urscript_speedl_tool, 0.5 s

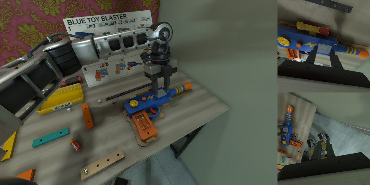R 322 92 138, 0 100 0, 89 0 -46, 15. L 90 319 327, 12 96 -23, 89 0 45, 41. Base. Head 12 45. Camera 379, 0 71 71, 100 0 0

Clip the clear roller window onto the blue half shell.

speedl(in_tool([0.000, 0.000, 0.000, 0.00, 0.00, 0.00]), a=5) # right
rq_move(219) # right
speedl(in_tool([0.000, 0.000, 0.001, 0.00, 0.00, 0.00]), a=5) # left
rq_move(126) # left
set_base([0.000, 0.000, 0.000])
set_head([0.00, 0.00])
